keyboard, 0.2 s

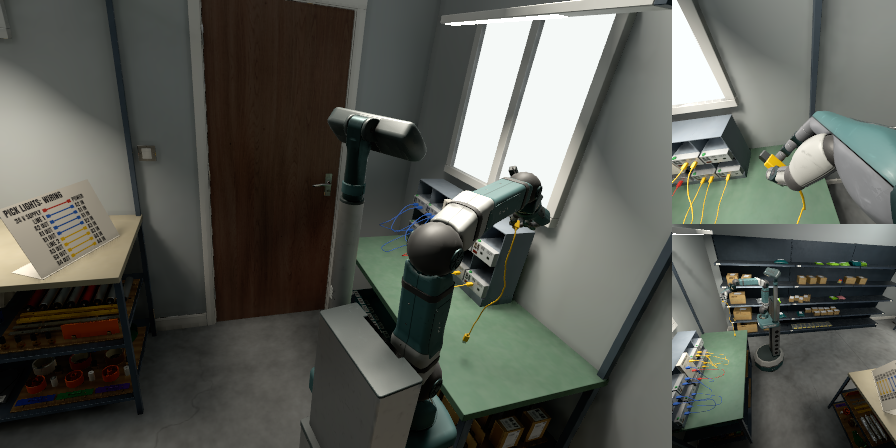R 574 392 975, -4 71 71, 99 14 -8, 6, tips 16 29 125, 16 56 126, 7 45 62. Base. Camera 918, 4 41 91, 100 -10 0

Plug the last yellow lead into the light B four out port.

> x6
